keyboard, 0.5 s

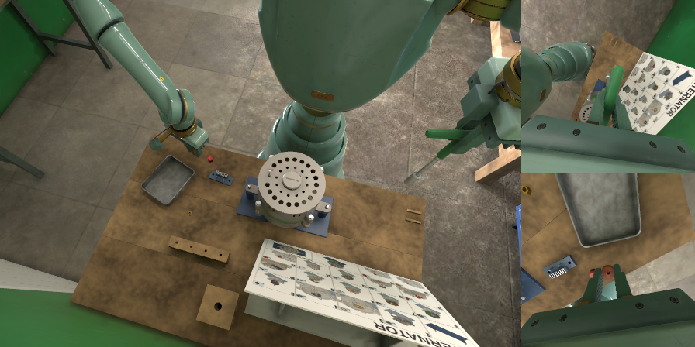R -192 762 419, 0 100 0, -82 0 57, 20. L 316 403 238, -1 100 0, -5 0 -100, 14. Base. Camera 1574, 0 91 41, 100 0 0

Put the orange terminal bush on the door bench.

R> a8 f32 w5 e1 x10 L> x14
